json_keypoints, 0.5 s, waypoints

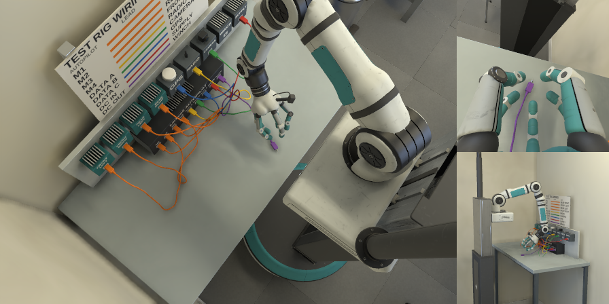R 312 -35 937, -68 25 -69, 55 79 -27, 52, tips 0 -34 147, 33 -11 147, 20 28 147, -20 28 146, -32 -10 146. Base. Camera 192 420 2126, 16 -24 -96, -79 -61 2
{"arm": {"points": [393.5, -64.4, 1019.4, 291.5, -63.0, 946.6, 331.5, -6.2, 927.4], "thumb": [0.0, -33.8, 146.6], "index": [32.8, -10.7, 146.8], "middle": [20.0, 27.8, 146.5], "ring": [-19.9, 27.7, 146.5], "little": [-32.1, -10.3, 146.5]}, "base": [0.0, 0.0, 0.000]}

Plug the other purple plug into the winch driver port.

{"arm": {"points": [377.5, -42.3, 961.8, 273.7, -40.6, 891.6, 311.2, 18.5, 874.6], "thumb": [0.0, -33.5, 146.6], "index": [32.0, -10.6, 147.1], "middle": [20.1, 27.8, 146.5], "ring": [-19.9, 27.8, 146.4], "little": [-32.2, -10.2, 146.4]}, "base": [0.2, 0.0, 0.001]}
